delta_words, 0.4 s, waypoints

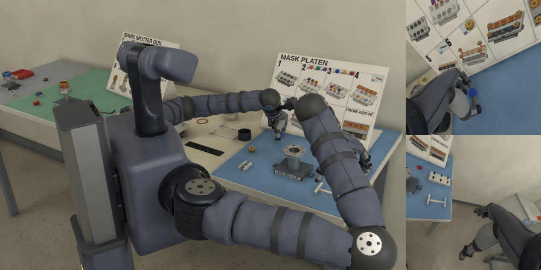R 300 589 923, 0 100 0, 91 0 42, 96, tips 15 -12 123, 21 106 124, 4 106 125, -13 107 122, -28 104 102. L 247 769 1455, 0 100 1, -40 1 -92, 11, tips 18 -28 107, 18 -64 108, 6 -44 67, -10 -42 60, -21 -41 54. Base. Camera 785, -2 45 89, 100 5 0

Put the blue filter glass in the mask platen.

R right 0 L left 19 up 97 away 3 cw 2 close 3t500498499i501505498m500500500r500499500l501501500 B500500500
